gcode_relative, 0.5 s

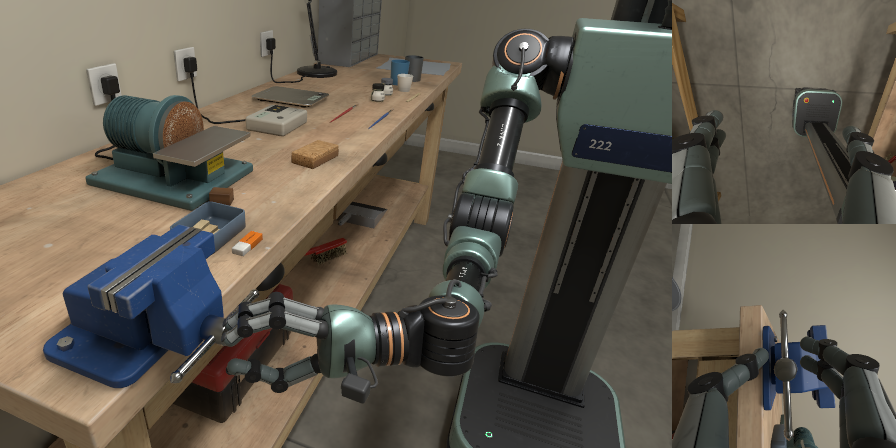R 735 -441 204, 51 -86 0, 0 0 100, 34, tips 0 -26 145, 12 26 146, -12 26 146. L 313 328 388, 0 0 -100, 0 -100 0, 126, tips 0 75 145, 12 -74 147, -12 -74 147. Camera 1059 -210 577, -82 -32 -48, -38 92 4

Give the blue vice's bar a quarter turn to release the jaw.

T1 G91 G1 X26.8 Y-27.9 Z0.3 A0.0 B0.0 C0.0 S20.1
T1 M100 (thumb) 0.0 5.3 0.3
T1 M100 (index) 0.0 -5.0 0.4
T1 M100 (middle) 0.0 -5.0 0.4
